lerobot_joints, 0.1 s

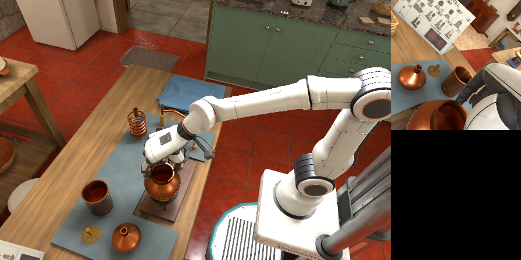R joints -4 -4 123 24 34 -58, 563 118 218, 3 1 -100, 87 50 3, 49, tips 21 17 177, 21 111 178, 9 64 89, -15 61 80, -31 59 72. Torso joints 512. Base. Camera 376 557 998, 12 -65 -75, -96 -27 7
{"j1.pos": -4.5, "j2.pos": -4.4, "j3.pos": 123.0, "j4.pos": 23.8, "j5.pos": 34.0, "j6.pos": -58.3, "grip.pos": 36, "thumb_x.pos": 21.3, "thumb_y.pos": 16.9, "thumb_z.pos": 176.6, "index_x.pos": 21.2, "index_y.pos": 111.0, "index_z.pos": 178.1, "middle_x.pos": 9.1, "middle_y.pos": 64.4, "middle_z.pos": 88.8, "ring_x.pos": -14.5, "ring_y.pos": 60.6, "ring_z.pos": 79.5, "little_x.pos": -31.1, "little_y.pos": 59.4, "little_z.pos": 72.4, "t1.pos": 511.5, "forward.pos": 0.0, "left.pos": 0.0, "turn_left.pos": 0.0}

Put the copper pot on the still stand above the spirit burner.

{"j1.pos": -4.4, "j2.pos": -4.4, "j3.pos": 122.8, "j4.pos": 23.5, "j5.pos": 34.4, "j6.pos": -58.2, "grip.pos": 25, "thumb_x.pos": 23.3, "thumb_y.pos": 48.7, "thumb_z.pos": 172.0, "index_x.pos": 24.5, "index_y.pos": 79.1, "index_z.pos": 172.0, "middle_x.pos": 9.1, "middle_y.pos": 64.4, "middle_z.pos": 88.8, "ring_x.pos": -14.9, "ring_y.pos": 61.1, "ring_z.pos": 79.2, "little_x.pos": -30.2, "little_y.pos": 58.9, "little_z.pos": 72.8, "t1.pos": 511.7, "forward.pos": -0.3, "left.pos": -0.1, "turn_left.pos": 0.0}
